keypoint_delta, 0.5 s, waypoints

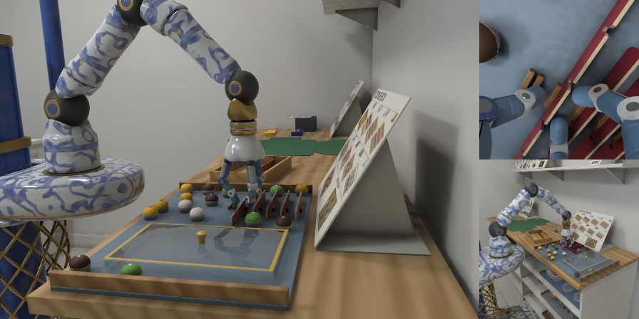R 4 274 938, 0 100 0, 98 0 -22, 30, tips 0 -23 147, 20 11 146, -19 11 146. Base. Camera 307, -1 19 98, 100 4 0

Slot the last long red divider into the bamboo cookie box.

R500502500510500498491500502t500506500i496498500m504498500 B500500500
